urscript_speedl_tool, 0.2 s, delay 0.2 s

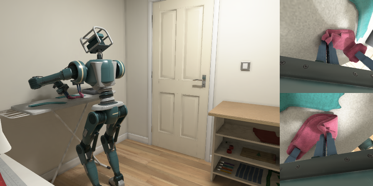R -622 337 1977, 7 99 8, 94 -9 33, 5. L -714 377 1900, 32 84 43, 49 -54 69, 4. Base. Camera 1286, 0 18 98, 100 0 0

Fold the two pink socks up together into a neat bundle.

speedl(in_tool([-0.005, -0.077, 0.051, -0.17, 0.00, -0.24]), a=5) # right
rq_move(238) # right
speedl(in_tool([0.000, 0.000, 0.000, 0.00, 0.00, 0.00]), a=5) # left
rq_move(255) # left
set_base([0.000, 0.000, 0.00])
